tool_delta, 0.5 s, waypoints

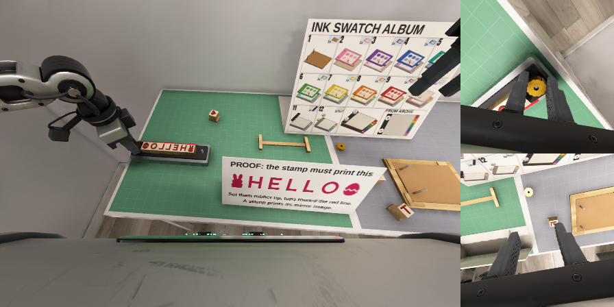R 373 177 246, 0 100 0, 100 0 -3, 47. L -282 373 250, 0 100 0, -54 0 84, 24. Base. Head 0 59. Camera 418, 0 86 52, 100 0 0

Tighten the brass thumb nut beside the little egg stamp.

L499502500500500549496 B500500500
